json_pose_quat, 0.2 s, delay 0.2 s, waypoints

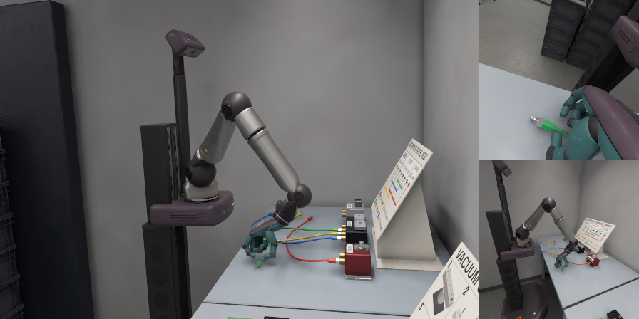R 329 -265 16, -5 -30 -95, -98 17 0, 14, tips 17 26 106, 17 67 108, 7 43 74, -10 40 66, -21 39 60. Base. Camera 602 -1560 510, -24 96 -13, 97 23 -5
{"arm": {"position": [0.329, -0.265, 0.016], "rotation": [0.116, 0.635, -0.757, 0.097], "gripper": 0.014, "thumb": [0.017, 0.026, 0.106], "index": [0.017, 0.067, 0.108], "middle": [0.007, 0.043, 0.074], "ring": [-0.010, 0.040, 0.066], "little": [-0.021, 0.039, 0.060]}, "base": [0.000, 0.000, 0.000]}

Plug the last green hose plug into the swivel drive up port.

{"arm": {"position": [0.328, -0.277, -0.006], "rotation": [0.117, 0.637, -0.755, 0.103], "thumb": [0.016, 0.026, 0.106], "index": [0.017, 0.068, 0.108], "ring": [-0.010, 0.041, 0.065], "little": [-0.022, 0.039, 0.059]}}
